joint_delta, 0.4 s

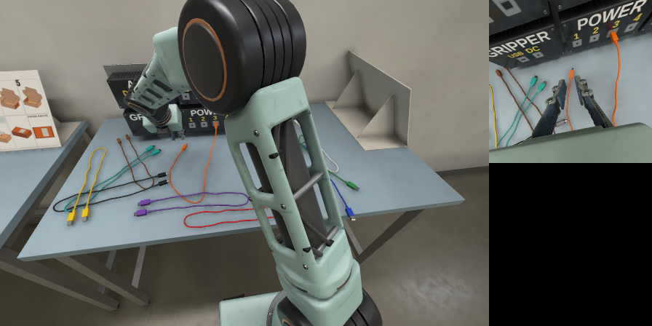R joints -28 28 8 94 -41 36 63, 615 287 112, 57 0 -82, 0 -100 0, 23. Torso joints 269. Base. Head -8 45. Camera 0 124 558, 70 -10 -71, -14 -99 0

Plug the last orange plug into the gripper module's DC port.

R468546469456489528570500 B500500500 E500501
